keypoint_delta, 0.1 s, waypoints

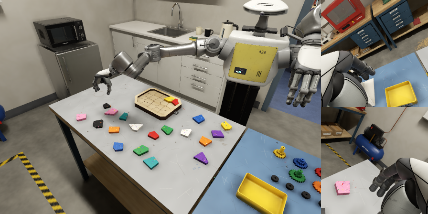R -325 507 867, -17 98 -2, -92 -15 37, 53, tips 13 16 134, 26 86 135, 6 85 135, -11 43 71. L 432 304 510, 0 100 0, 42 0 91, 104, tips 9 10 133, 25 -112 135, 7 -113 135, -11 -113 131. Base. Camera 1543, 0 58 81, 100 0 0

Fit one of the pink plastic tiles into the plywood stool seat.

R499510513511498501523508509t500499500i500500500m501501501r500500499 L500499500499501499499501499 B500501500
